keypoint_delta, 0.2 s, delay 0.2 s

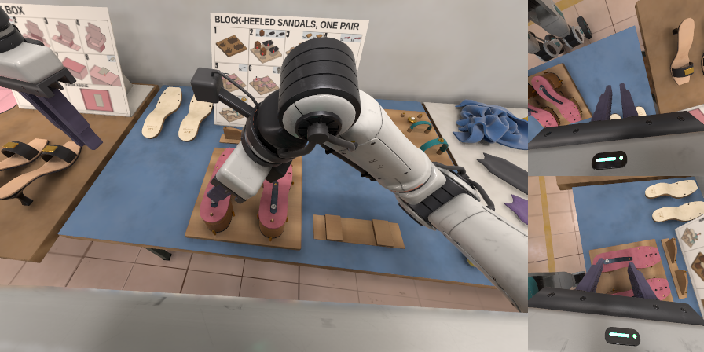R -74 320 213, -46 86 24, 44 -2 90, 57. L -343 283 285, 0 100 0, -95 0 31, 19. Head 3 55. Camera 464, 0 82 58, 100 0 0

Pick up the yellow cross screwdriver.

R581511524485488538508485524 L500500500
